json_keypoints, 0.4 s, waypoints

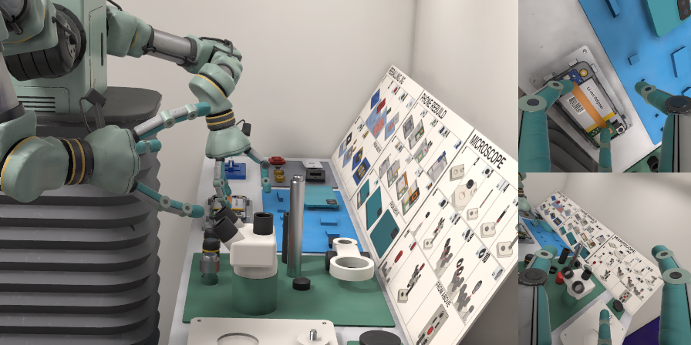R 284 -424 1028, 82 57 -7, 57 -82 3, 142, tips 0 -82 147, 71 41 147, -71 41 147. L 375 153 810, 26 0 -96, 96 0 26, 100, tips 0 57 147, 52 -28 147, -51 -28 147. Base. Camera 348 -1605 1313, 4 97 -25, 100 -3 3
{"right": {"points": [185.8, -491.7, 1036.7, 238.0, -357.1, 1026.0, 330.5, -490.2, 1030.5], "thumb": [0.0, -81.8, 146.7], "index": [70.7, 40.7, 146.7], "middle": [-70.7, 40.7, 146.7]}, "left": {"points": [343.1, 152.5, 925.8, 432.8, 152.5, 826.0, 317.1, 152.9, 794.2], "thumb": [0.0, 57.2, 147.0], "index": [51.8, -28.0, 147.1], "middle": [-50.6, -27.9, 147.2]}, "base": [0.0, 0.0, 0.000]}

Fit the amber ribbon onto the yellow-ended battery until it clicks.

{"right": {"points": [185.8, -491.7, 1037.0, 238.1, -357.0, 1026.0, 330.5, -490.1, 1030.7]}, "left": {"points": [343.5, 153.0, 921.8, 425.9, 153.1, 820.0, 324.7, 153.4, 792.2], "thumb": [0.0, 57.1, 147.0], "index": [46.8, -26.8, 147.6], "middle": [-46.7, -26.7, 147.3]}}
